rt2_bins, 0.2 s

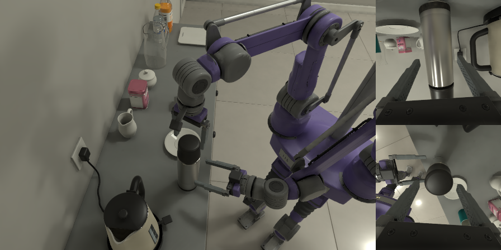R 446 -232 286, -1 0 -100, 34 -94 0, 80. L 421 -181 125, 41 -88 -26, 91 42 0, 80. Camera 755 127 936, -40 -48 -78, -78 62 2

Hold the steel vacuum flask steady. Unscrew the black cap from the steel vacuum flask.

0 128 128 121 128 128 128 0 133 119 126 128 128 128 0
